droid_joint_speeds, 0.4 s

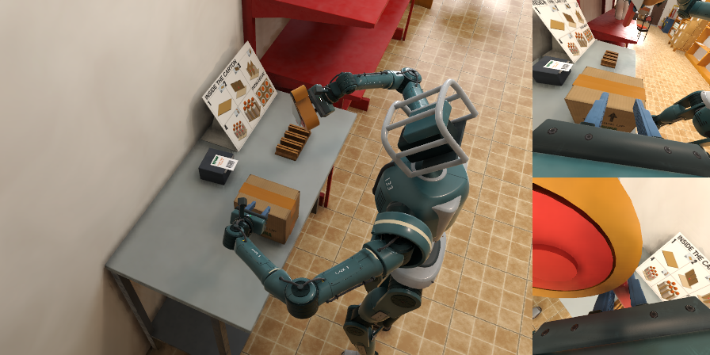R joints 75 68 -57 122 74 -64 -12, 505 -221 1200, 67 36 -65, 72 -50 47, 22. L joints 88 56 -99 86 -23 59 -88, 502 155 1103, -2 -90 -43, -100 2 0, 44. Torso joints 485. Base. Camera 102 1007 2432, 25 -57 -78, -92 -39 -1

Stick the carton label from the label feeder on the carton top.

[0.03, 0.09, 0.00, 0.08, 0.27, -0.41, 0.37, 1.00, 0.00, 0.00, 0.00, 0.00, 0.00, 0.00, 0.00, 0.60, 0.000, 0.000, 0.000, 0.000]
